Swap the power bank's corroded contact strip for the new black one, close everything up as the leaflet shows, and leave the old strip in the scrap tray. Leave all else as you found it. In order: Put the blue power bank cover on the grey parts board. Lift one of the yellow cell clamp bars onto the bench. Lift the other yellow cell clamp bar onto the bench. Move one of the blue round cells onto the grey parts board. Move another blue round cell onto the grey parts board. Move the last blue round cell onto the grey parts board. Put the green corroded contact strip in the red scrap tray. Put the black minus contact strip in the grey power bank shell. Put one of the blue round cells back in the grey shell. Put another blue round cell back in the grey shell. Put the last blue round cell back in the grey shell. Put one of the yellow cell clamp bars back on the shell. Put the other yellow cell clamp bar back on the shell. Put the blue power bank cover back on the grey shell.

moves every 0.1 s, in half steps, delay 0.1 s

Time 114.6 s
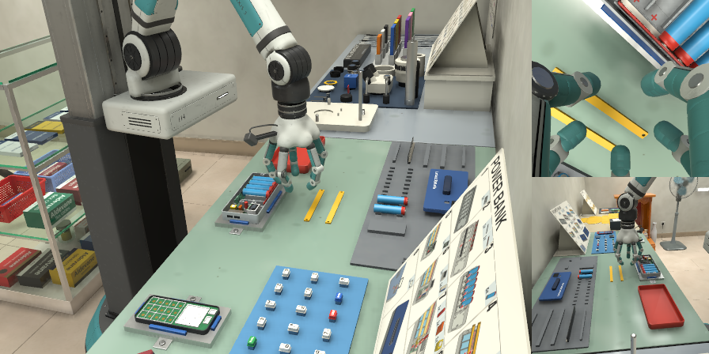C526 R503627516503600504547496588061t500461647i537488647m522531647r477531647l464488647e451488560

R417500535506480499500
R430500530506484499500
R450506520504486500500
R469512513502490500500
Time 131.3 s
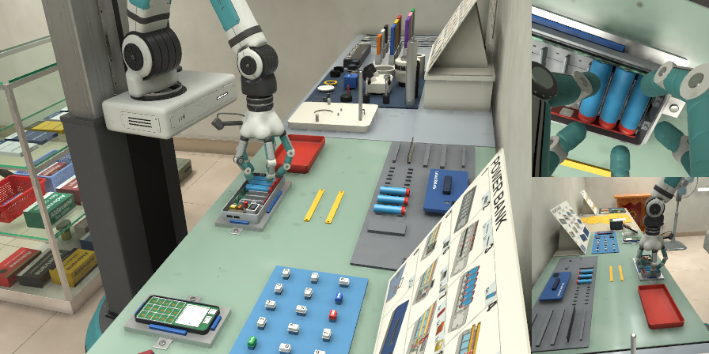C526 R489631533498600495582505557061t500461647i537488646m522532647r477531646l463488646e445483569

R498508502
R498504502
R498504500
R496504500t500502500i499500500m499498500r501499500l501500500
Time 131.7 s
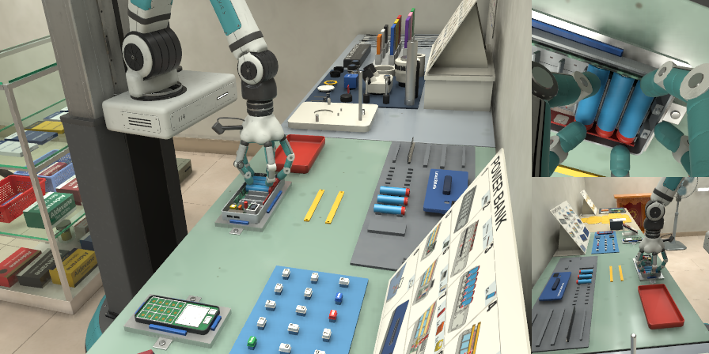C526 R489632533498600495582505557061t500461647i537488646m522532647r477531646l463488646e446484569

Rt500505500i496501500m500499500r503497501l505501500
R498502502t500508500i493502501r504494501l508502500
Rt500510500i491503501l510503500
R498502502t500503499i495502498m496494498r504496498l504501498
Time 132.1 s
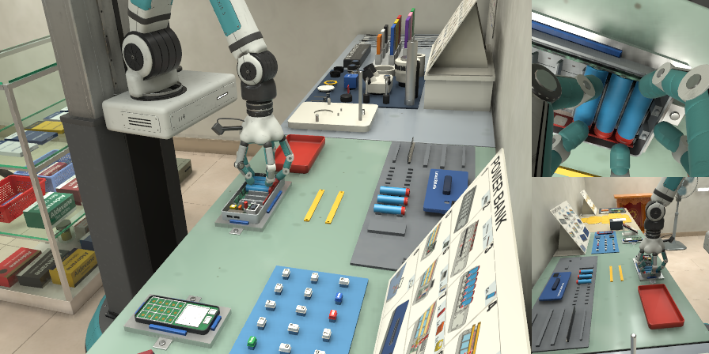C526 R489632534498600495582504557054t500469647i534488648m522531647r478528648l470490647e446484569

Rt500509495i483507492m488484493r512486492l514505493
R498506498t500515491i473510484m482475486r520476484l522507486
Rt500517490i469512482m483476485r522474482l523508486
Rt500511494i470513483l515505491
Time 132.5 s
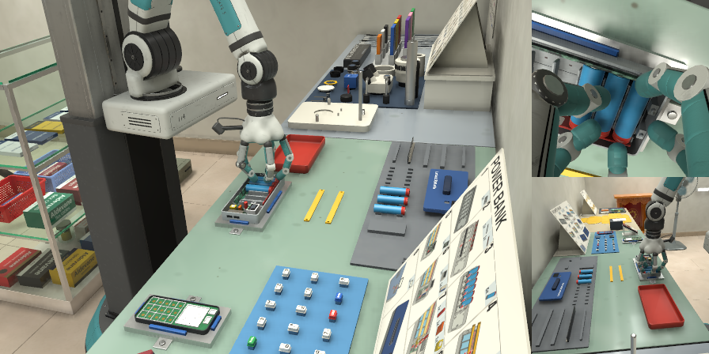C526 R489633534498600495582504557041t500480640i532485646m518525645r476526647l485495638e446484569

Rt500503499m485479486l504501499
Rt500499502r524477483l499499503
Rt500499501l499499502
hold
Rt500498500i475514486m487482488r522480485l498499501
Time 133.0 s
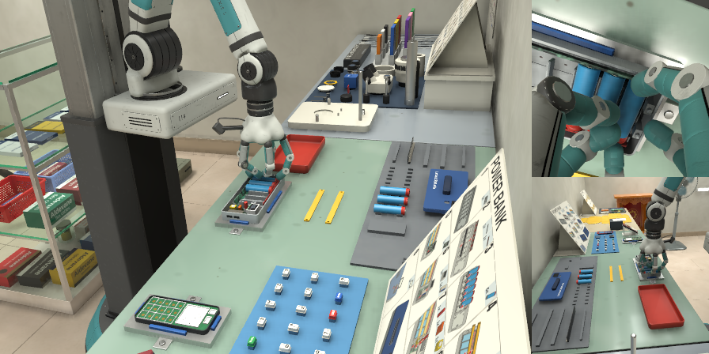C526 R489633535499600495582504557036t500485638i531484646m517523644r475525646l493498635e447484569

R495502488510500497500
R495502488522500494500t500501500i472515485m486480487r524478484l500499500
R495502486527500492500t500502499i472515484m486480486r524477483l502500499
R495502486531500489500
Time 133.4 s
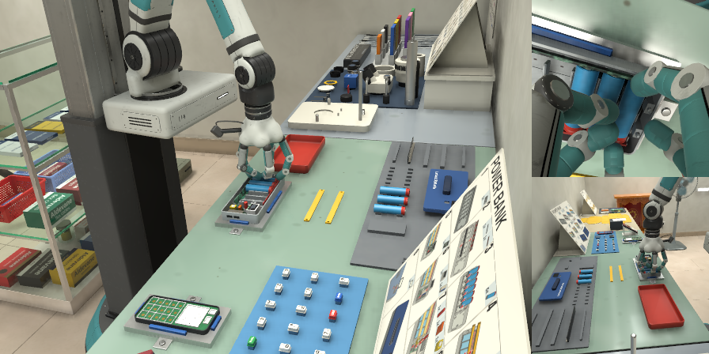C526 R489633534503600509582492557026t500485638i532484646m508511637r475525646l492497635e447485564

R495504490535500487500m496495497
R496504494533500489500i471515483m501501503
R498504496520500494500
hold
